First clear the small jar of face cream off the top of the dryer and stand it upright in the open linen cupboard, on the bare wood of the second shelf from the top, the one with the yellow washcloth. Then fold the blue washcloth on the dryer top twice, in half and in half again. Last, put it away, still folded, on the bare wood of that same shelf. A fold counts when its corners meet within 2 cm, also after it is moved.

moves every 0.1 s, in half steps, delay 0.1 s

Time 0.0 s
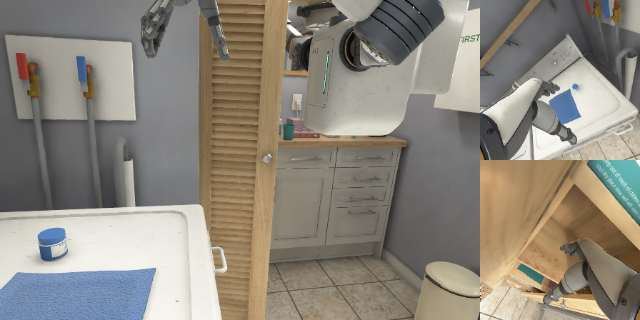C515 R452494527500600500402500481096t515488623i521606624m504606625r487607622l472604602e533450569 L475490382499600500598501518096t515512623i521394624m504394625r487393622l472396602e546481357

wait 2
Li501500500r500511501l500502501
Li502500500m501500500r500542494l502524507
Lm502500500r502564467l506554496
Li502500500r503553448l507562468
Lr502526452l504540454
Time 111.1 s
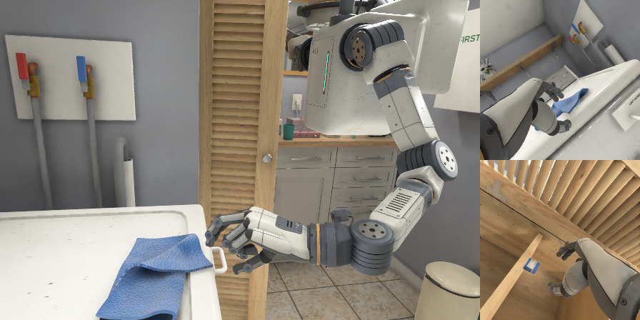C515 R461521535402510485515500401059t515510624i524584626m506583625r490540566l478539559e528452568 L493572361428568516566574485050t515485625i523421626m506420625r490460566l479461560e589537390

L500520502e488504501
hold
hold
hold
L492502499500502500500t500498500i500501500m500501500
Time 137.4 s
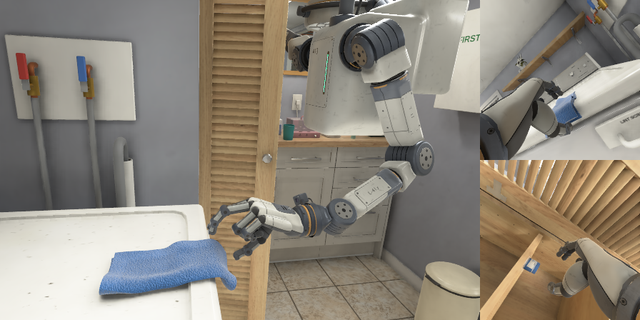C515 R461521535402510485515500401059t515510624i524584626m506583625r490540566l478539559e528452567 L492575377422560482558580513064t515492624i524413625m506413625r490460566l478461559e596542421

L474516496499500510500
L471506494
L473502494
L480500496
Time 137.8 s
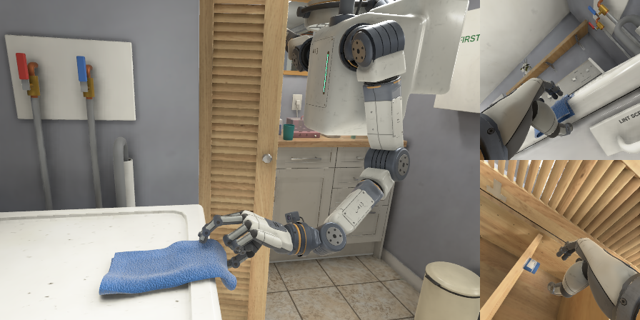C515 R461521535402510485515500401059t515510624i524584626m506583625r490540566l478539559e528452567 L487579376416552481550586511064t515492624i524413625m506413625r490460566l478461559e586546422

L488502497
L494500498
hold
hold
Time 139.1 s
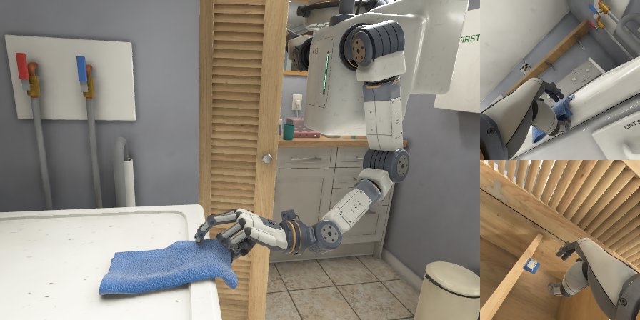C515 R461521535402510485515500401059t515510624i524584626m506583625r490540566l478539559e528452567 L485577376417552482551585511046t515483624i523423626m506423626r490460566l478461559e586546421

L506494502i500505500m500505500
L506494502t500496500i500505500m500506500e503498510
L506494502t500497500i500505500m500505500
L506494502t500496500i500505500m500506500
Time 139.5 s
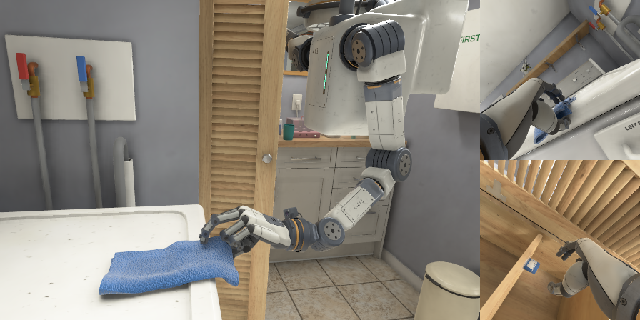C515 R461521535402510485515500401059t515510624i524584626m506583625r490540566l478539559e528452568 L487576376417552481551585511035t515479624i523429626m506429626r490460566l478461559e587545423

L506496502t500496500i500505500m500506500
L506496502t500496500i500505500m500506500
L506496502t500496500i500506500m500506500
L508496501t500496500i500506500m500506500
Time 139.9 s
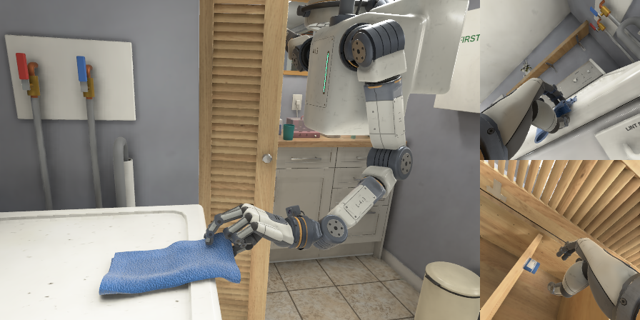C515 R461521535402510485515500401059t515510624i524584626m506583625r490540566l478539559e528452568 L488575376417552482551585511026t515476624i523434626m506436626r490460566l478461559e588545423

L508496501t500496500i500506500m500506500
L506498502t500496500i500506500m500506500
L504498502t500495500i500506500m500506500
Lt499495500i500506499m500506499
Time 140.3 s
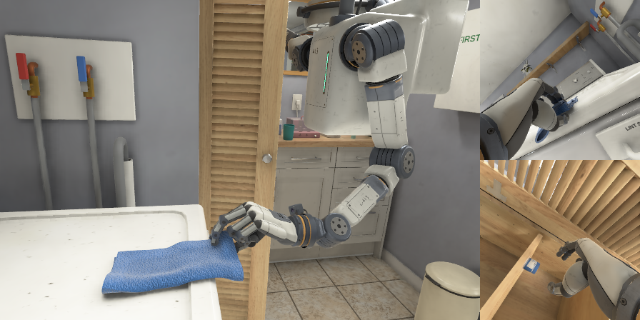C515 R461521535402510485515500401059t515510624i524584626m506583625r490540566l478539559e528452568 L490574377417552482551585511015t516472624i524441626m506442626r490460566l478461559e590544423

Lt499495500i500506499m500507499
Lt500495500i500506500m500506500
Lt500494500m500506500
Lt500493499i500505499
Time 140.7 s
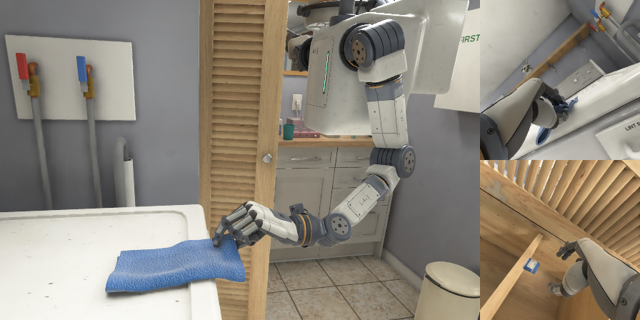C515 R461521535402510485515500401059t515510624i524584626m506583625r490540566l478539559e528452568 L490574377417552482551585511005t515468625i524448625m507448626r490460566l478461559e590544424

Lt500493499
L500500500t501491498i499504499m499506497
Lt501486496i498505498m499508496r500500498l501500498
Lt501483495i497507498m498510495r500500497
Ll501499497
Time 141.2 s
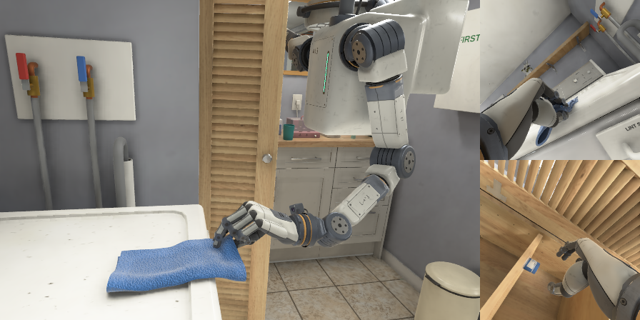C515 R461521535402510485515500401059t515510624i524584626m506583625r490540566l478539559e528452568 L490574377417552482551586511002t515467625i524451625m507449627r490460565l479461558e590544424

Lr500500497
Lt502483495m500509495r500500497l501500498
Ll500500498
L500500500r499500497l500500498
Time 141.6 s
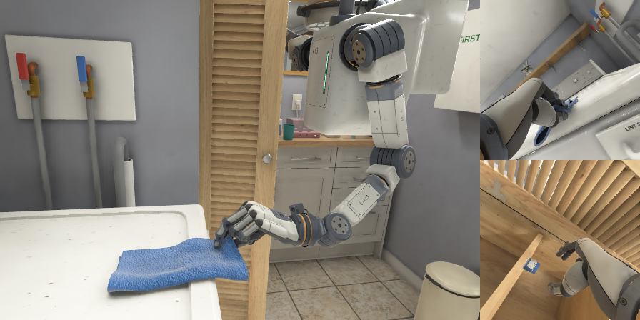C515 R461521535402510485515500401059t515510624i524584626m506583625r490540566l478539559e528452568 L490574377417552482551586511001t514467625i523452625m506450627r491460561l479460556e590544424

L498496500500500498500l500500498
L494490498501500492500r500500497l500499498
L488478497503500486500r500499497l500499498
L486468495504498480500l500499498
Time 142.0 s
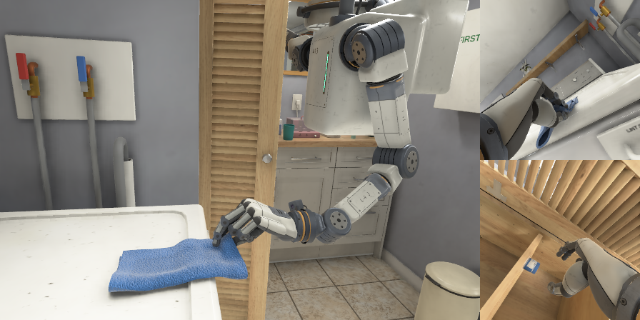C515 R461521535402510485515500401059t515510624i524584626m506583625r490540566l478539559e528452568 L489573377419555482554583512001t514467625i523452625m507450627r490460558l479460553e591544423

L481462493506496475500
L475460494506496473500r500499499l500499499
L473462492508496473500
L471468492508496471500i499505498r500498499e485432341
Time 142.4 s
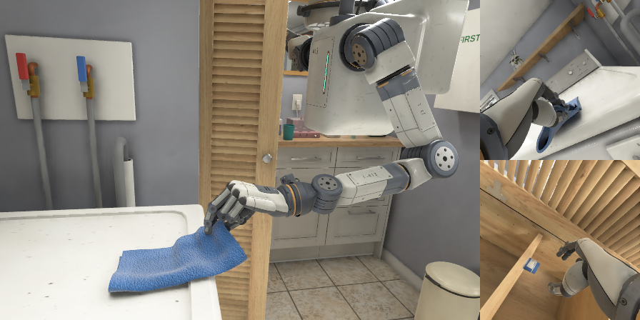C515 R461521535402510485515500401059t515510624i524584626m506583625r490540566l478539559e528452568 L485565376431570483568571516001t514467626i523453625m507451627r490458557l478459551e599539405

L469472490508496469500e457430361
L465474489507496467500e436430379
L463478487507498465500t502482495e422430398
L463482487509496463500i498505498
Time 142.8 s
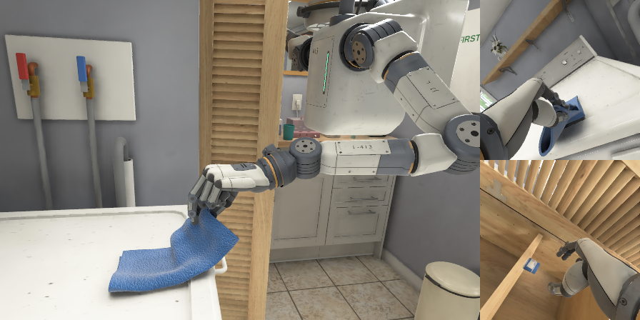C515 R461521535402510485515500401059t515510624i524584626m506583625r490540566l478539559e528452568 L477559374452587487584550523001t514468626i524453624m507451626r490457556l478458551e587520369

L463486485509496465500
L463490483509496465500
L461494485509496465500
L457500487511496465500
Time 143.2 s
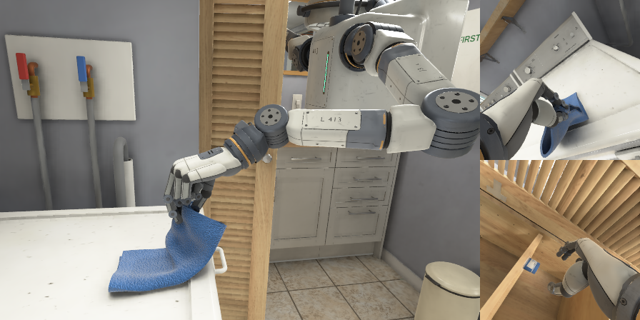C515 R461521535402510485515500401059t515510624i524584626m506583625r490540566l478539559e528452567 L471558371474596492592527528001t514468626i523454624m507451626r490457556l478458551e574513361

L455506488511496467500
L455512488511498467500
L457518489512498469500
L461522491510498471500
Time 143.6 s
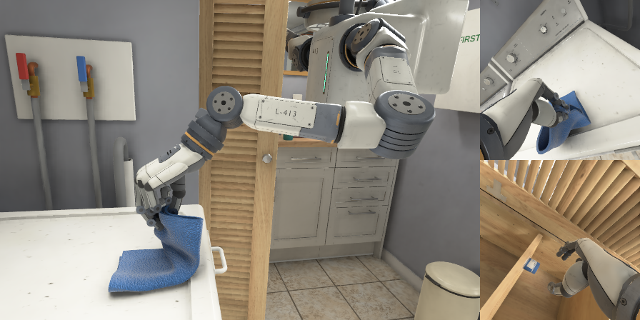C515 R461521535402510485515500401059t515510624i524584626m506583625r490540566l478539559e528452567 L462561368503600501595497531001t514468626i523454624m507451626r490457556l478458551e551515365

L467520493508498477500
L477514494505500484500
L488508495501500492500
hold
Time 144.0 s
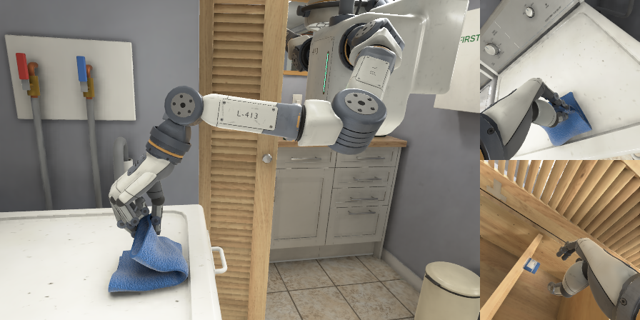C515 R460521535402510485515500401059t515510624i524584626m506583625r490540566l478539559e528452567 L457564367516599505593483531001t514468626i523454624m507452626r490457556l478458551e540515370

L498502498500500500500
L500500500
hold
hold
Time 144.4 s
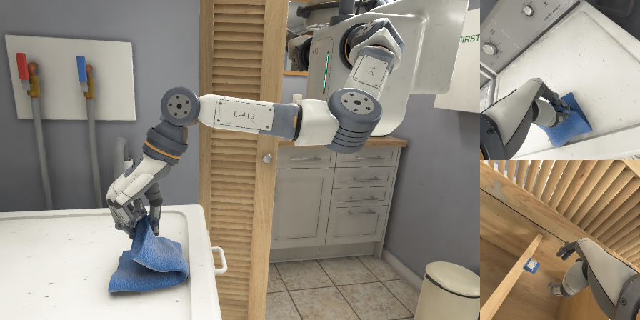C515 R461521535402510485515500401059t515510624i524584626m506583625r490540566l478539559e528452567 L457564367516599505594483531001t514468626i523454624m507452626r490457556l478458551e540515370

L498502500
L496506498
L496512498
L494516498500502500500
L494518500
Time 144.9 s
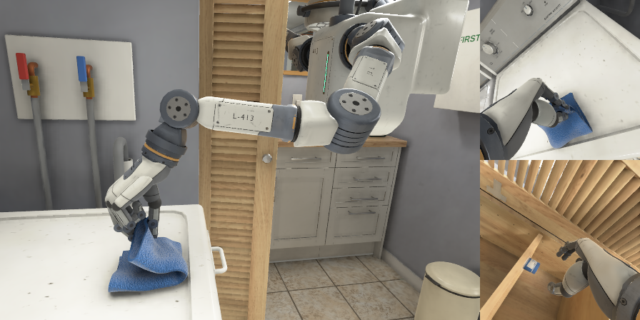C515 R461521535402510485515500401059t515510624i524584626m506583625r490540566l478539559e528452568 L456565367516599505594483531001t514468626i523454624m507452626r490457556l478458551e539516371

L494516500
L496514500
L498514498
L498510498
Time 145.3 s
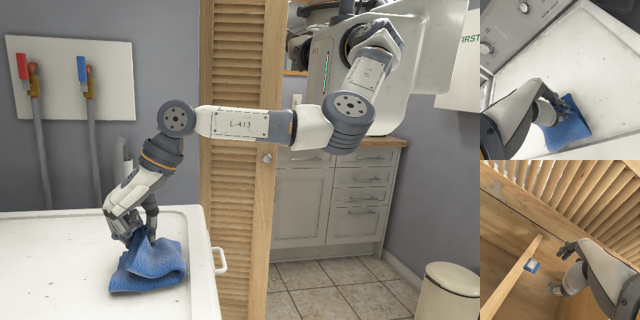C515 R461521535402510485515500401059t515510624i524584626m506583625r490540566l478539559e528452567 L455569367516599505594483530001t514468626i523454624m507452626r490457556l478458551e538517372

L498506500
hold
hold
hold
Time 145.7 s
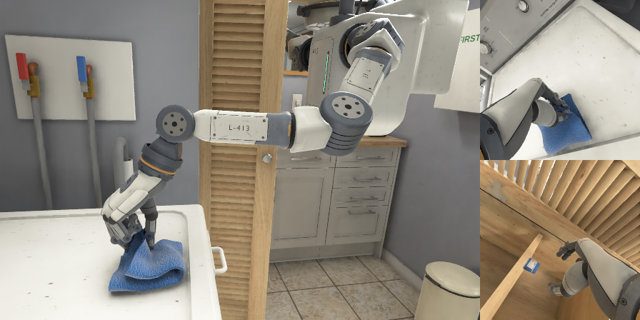C515 R461521535402510485515500401059t515510624i524584626m506583625r490540566l478539559e528452567 L455570367516599505594483530001t514468626i523454624m507452626r490457556l478458551e538517373

hold
Lt502484495i500501499m499504497r500500501
L502500500500500502500t502497498i502485503m500490500r500502503l501501503
L502500500498500504500t501512499i503474503m500474501r500501505l501503505
L502502498498500506500t501518499i501471502m500471500r500502506l500502504
L502502498498500506500t500519499i499476498m499478499l500501503
L502500500496500506500t500510499
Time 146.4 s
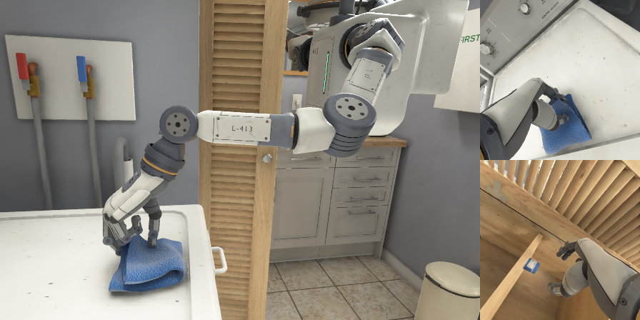C515 R461521535402510485515500401059t515510624i524584626m506583625r490540566l478539559e528452567 L455570367513599505594486530029t515476625i525433628m507430627r490459561l479461555e539517372

L500498500497500508500i499494499r500500502l500500502
L498498500497502510500r500500502
L496498498497500510500l500500502
L496498496497500512500r500500502
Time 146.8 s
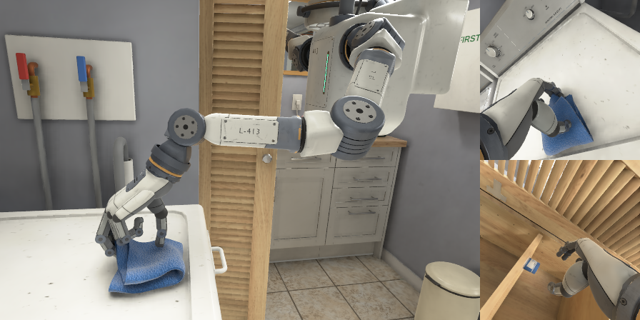C515 R461521535402510485515500401059t515510624i524584626m506583625r490540566l478539559e528452567 L455570366507600502595492530051t515486624i524420626m506420625r490459564l478461557e542518371

L496498496497500512500l501500502
L496498498495500512500
L494498498495500512500
L494496498497500512500
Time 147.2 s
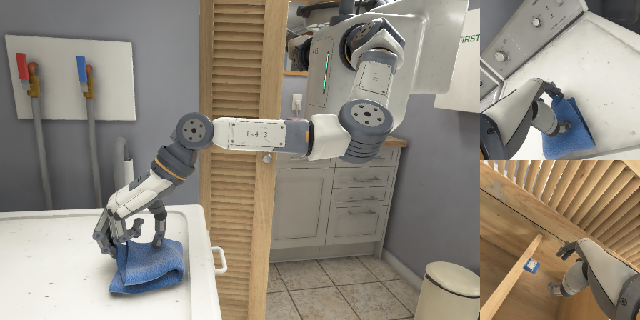C515 R461521535402510485515500401059t515510624i524584626m506583625r490540566l478539559e528452567 L453570366497600499595503530051t515486624i524420626m506420625r490459566l479461560e546520370

L494496498497500512500
L494496498497500512500
L492494499497500510500
L488488497497500508500
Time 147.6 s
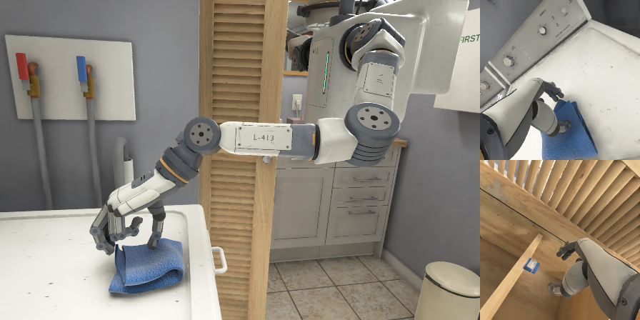C515 R461521535402510485515500401059t515510624i524584626m506583625r490540566l478539559e528452567 L451569365488599496595512530051t515486624i524420626m506420625r490459566l479461560e548521370

L486486495
L483480493500500502500
L486476495500500498500
L492472495501500492500
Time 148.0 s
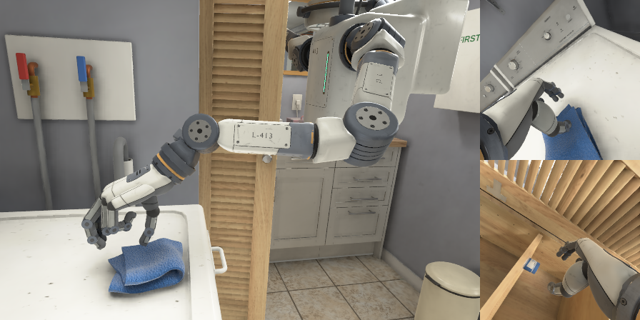C515 R461521535402510485515500401059t515510624i524584626m506583625r490540566l478539559e528452567 L448566364485599495594516530051t515486624i524420626m506420625r490459566l479461560e547520370

L508468495505500486500
L526466494507500481500e498470480
L530472496505500484500
L524480498503500488500
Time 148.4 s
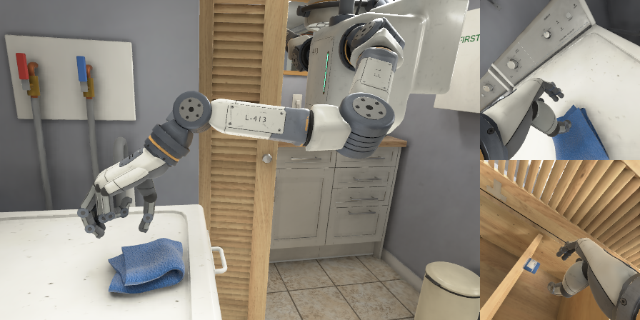C515 R461521535402510485515500401059t515510624i524584626m506583625r490540566l478539559e528452568 L451558363496600498595504530051t515486624i524420626m506420625r490459566l479461560e545514367

L512490501
L504498500502500498500
hold
hold
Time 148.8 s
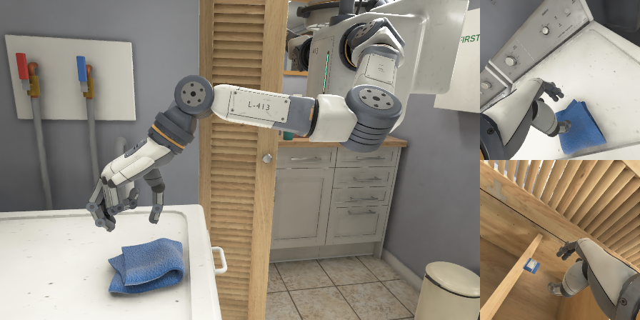C515 R461521535402510485515500401059t515510624i524584626m506583625r490540566l478539559e528452568 L454556363500600500595500530051t515486624i524420626m506420625r490459566l479461560e545514366

L508504501500502500500t500506500i500494499m501494500
L520510502t500509500i500492499m501491500
L538518503500504498500
L550524504502508496500i500496500m500496500
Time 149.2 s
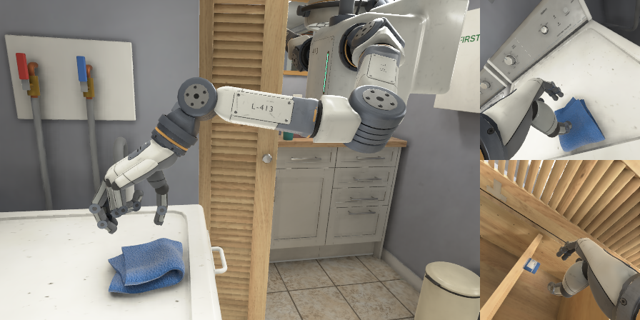C515 R460521535402510485515500401059t515510624i524584626m506583625r490540566l478539559e528452568 L456557363500600500596500529060t515490624i524416625m506416625r490459566l479461560e547514366

L557528505502508496500
L557528505502508498500
L546528504502506498500
L534530503500504498500
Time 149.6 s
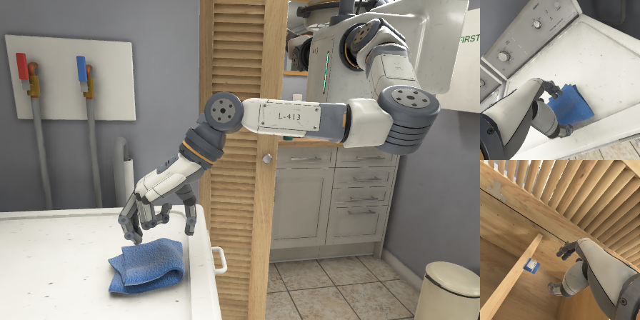C515 R461521535402510485515500401059t515510624i524584626m506583625r490540566l478539559e528452568 L468563364502600501597498524068t515495624i524412625m507412625r490459566l479461560e558513362

L518530503500502498500
L506530502
L502526500
L504520502500496500500
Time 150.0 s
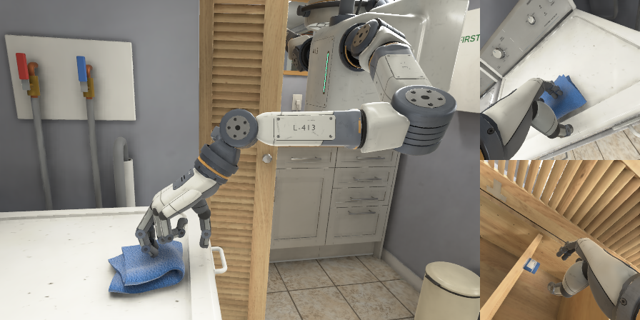C515 R461521535402510485515500401059t515510624i524584626m506583625r490540566l478539559e528452568 L472569365503600501597497522069t515495624i524412625m507412625r490459566l479461560e562513362

L510512505498488502500
L517506511498480506500
L525508510497482510500
L533508509493488515500
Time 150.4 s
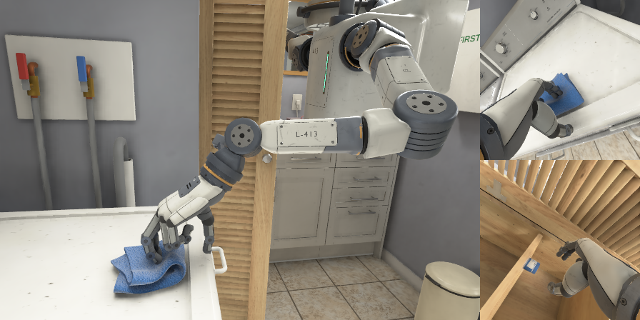C515 R461521535402510485515500401059t515510624i524584626m506583625r490540566l478539559e528452568 L474572366501600500595499530069t515495624i524411625m507411625r490459566l479461560e564515362

L539508507492498521500
L543510507492506525500
L543508505492512527500i500501501
L541506505492514527500m499502501
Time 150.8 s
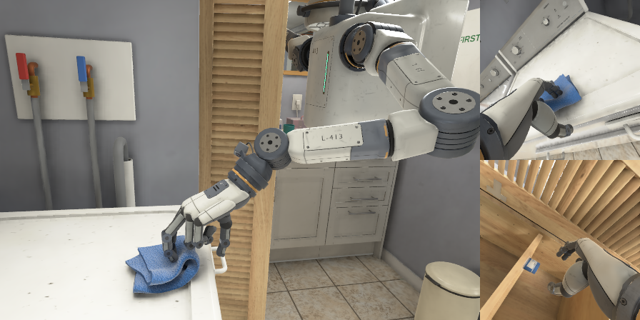C515 R461521535402510485515500401059t515510624i524584626m506583625r490540566l478539559e528452568 L482574368483598494593518531070t515495624i524411625m507410625r490459566l479461560e579512361

L539508505494514525500
L534512503496512524500i499503500m500503501
L526512502496508520500m500503500
L520510500495504518500
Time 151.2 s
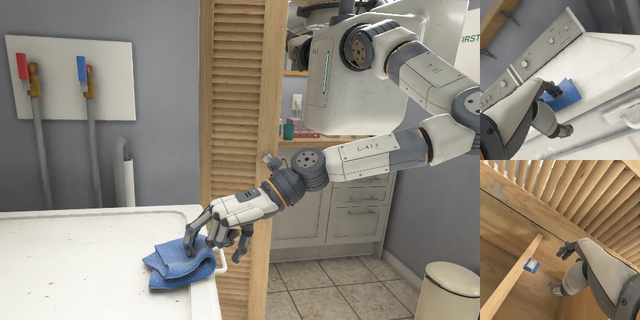C515 R461521535402510485515500401059t515510624i524584626m506583625r490540566l478539559e528452568 L488574368465593492591536522070t515495624i524411626m506411626r490459566l479461560e589513365

L510506499496500520500
L502504498494500525500m500502500
L496502498492500531500
L494500498491500535500i500501499
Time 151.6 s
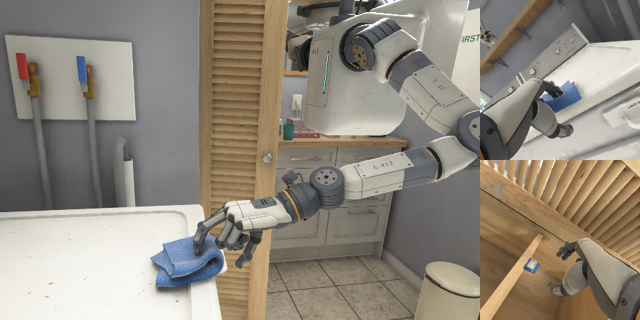C515 R461521535402510485515500401059t515510624i524584626m506583625r490540566l478539559e528452568 L490575368448585489583553518068t515495624i523413626m506413626r490459566l479461560e599528383

L494502496491500537500i501500500m500500499
L492506497493500535500i501499500m500499500
L490508499493500535500e446554605
L490508501493500535500i500499500e438540581
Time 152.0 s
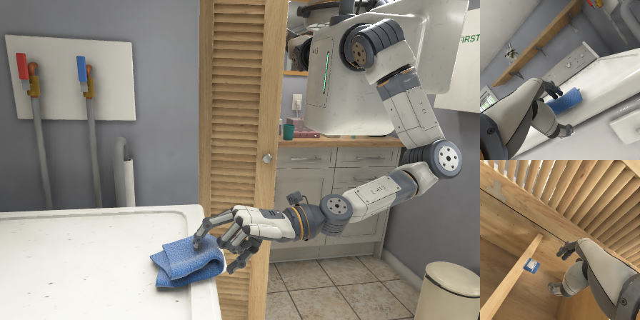C515 R461521535402510485515500401059t515510624i524584626m506583625r490540566l478539559e528452568 L488575367430569484568572515068t515495624i524413626m506413625r490459566l479461560e596540403

L492508503494500529500m500499500
L494502500495500518500
L496500498499500510500
hold
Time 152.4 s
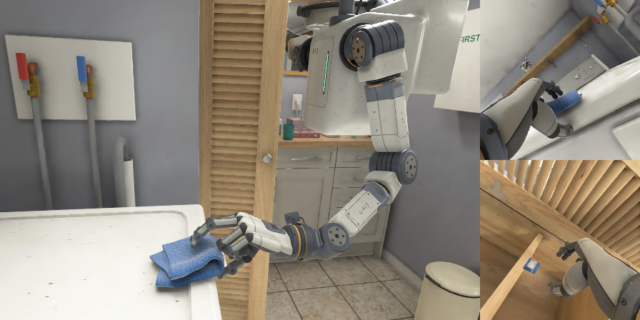C515 R461521535402510485515500401059t515510624i524584626m506583625r490540566l478539559e528452568 L486576367417553481551585511069t515495624i524412626m506412626r490459566l479461560e586546414

hold
hold
L502498502t500487501i500511500m500512500
L506498502
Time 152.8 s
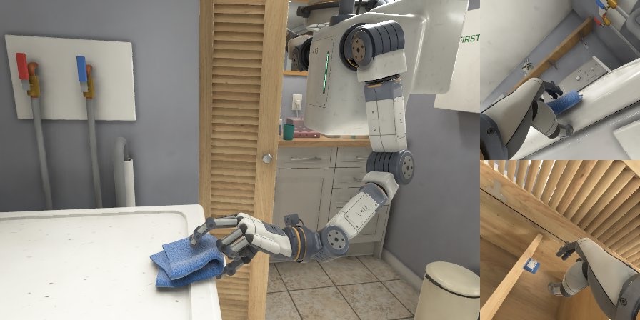C515 R461521535402510485515500401059t515510624i524584626m506583625r490540566l478539559e528452568 L485576367416551481550586511069t515495624i524412626m506412626r490459566l479461560e585546415

L508496501t500488500i500511500m500511500
L510494501t501497499i500500499m500501499
L510498501t500499500i500502500m500502500
L508500501t500499500i500502500m500503500
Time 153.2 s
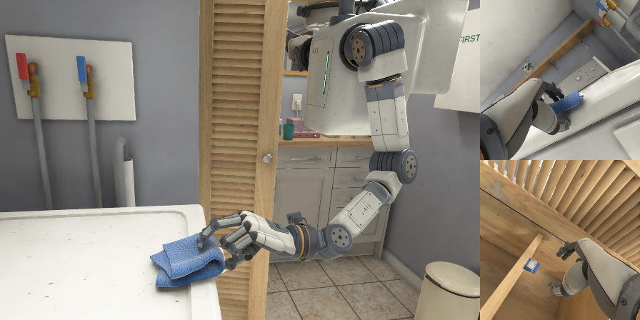C515 R461521535402510485515500401059t515510624i524584626m506583625r490540566l478539559e528452568 L487575368416551481550586511045t515483624i524422625m506423625r490459566l479461560e587545415

L504504502t500494499i499506500m500506499r500500498l500500498
L500510500t500498500i500501500m500501500r500501500l500501500
L498514498t500501500
L500516498l500500501
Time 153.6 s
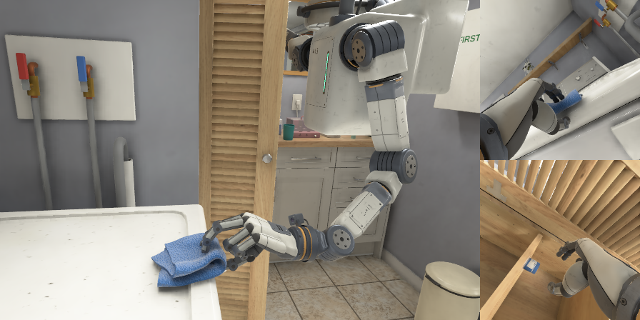C515 R461521535402510485515500401059t515510624i524584626m506583625r490540566l478539559e528452568 L488576368416551481550586511039t515480624i524425625m506426625r490460565l479461559e587545415

L502512500
L502510500
L506508502i500502500m501501500
L510508503
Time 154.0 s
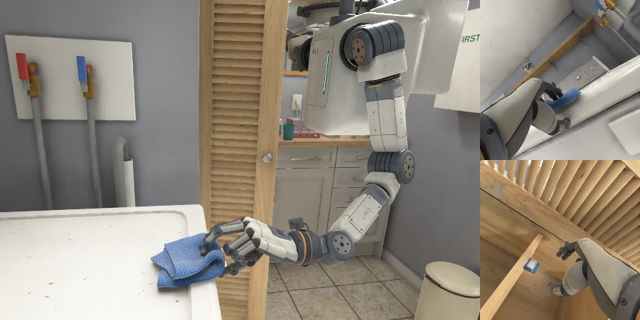C515 R461521535402510485515500401059t515510624i524584626m506583625r490540566l478539559e528452568 L488578368416551481549586511045t515482624i524422626m506423626r490460566l479461560e585546415

L512508503i500504500
L510506501m500503499
Li499505499m500504499
Li499506499m499505499
